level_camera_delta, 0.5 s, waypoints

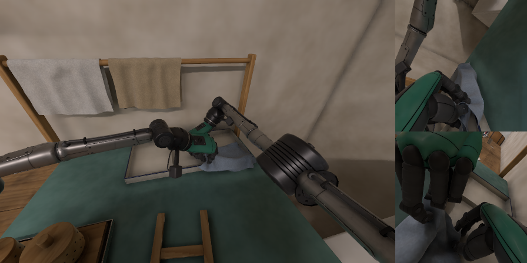R 7 405 448, 1 99 -14, -95 -3 -31, 13, tips 15 30 124, 24 57 126, 6 59 125, -10 41 67, -21 39 60. L 40 365 375, 14 92 37, -97 21 -15, 0, tips 14 -40 125, 25 -49 125, 6 -53 126, -10 -43 56, -22 -42 51. Base. Head -6 26. Camera 424, 1 54 84, 100 -1 0

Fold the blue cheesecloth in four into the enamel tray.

R500502500500500500487t500509500i499489499m500491500r500500500l500499499 L500500500500500500501t503481493i497508496m499508496r500500500l501501501 B500500500
